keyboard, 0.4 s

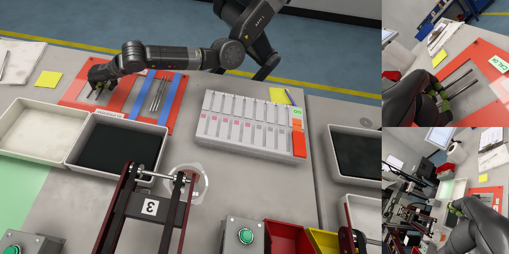R -40 151 710, 25 19 -95, -90 41 -15, 96, tips 15 -12 123, 21 106 124, 4 106 125, -13 107 122, -28 104 102. L -284 634 572, -22 97 -5, 96 21 -17, 0, tips 18 -37 106, 19 -53 108, 7 -45 63, -10 -42 56, -22 -42 51. Camera 641, 5 83 55, 100 -5 0

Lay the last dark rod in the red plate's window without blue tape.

L> d1 r2 w1 thumb 1 5 1 index 0 -6 1 ring 0 1 0
